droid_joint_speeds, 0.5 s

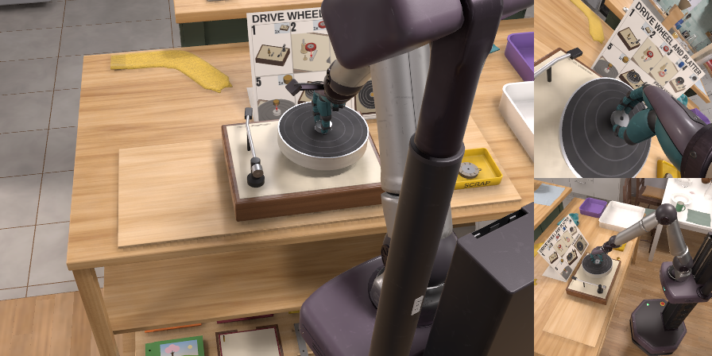R joints 12 30 -8 107 8 6 -2, 565 -161 164, 0 0 -100, 92 -39 0, 27, tips 15 26 124, 24 67 125, 6 69 126, -10 43 56, -22 42 51. Torso joints 710. Base. Camera -392 533 1112, 63 -36 -69, -50 -87 0

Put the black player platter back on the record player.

[0.00, 0.03, 0.01, 0.00, 0.00, -0.03, 0.00, 0.87, 0.000, 0.000, 0.000, 0.000, 0.000, 0.000, 0.000, 0.000, 0.000, 0.000, 0.000, 0.000, 0.000, 0.000, 0.000, 0.000, 0.000, 0.000, 0.000]
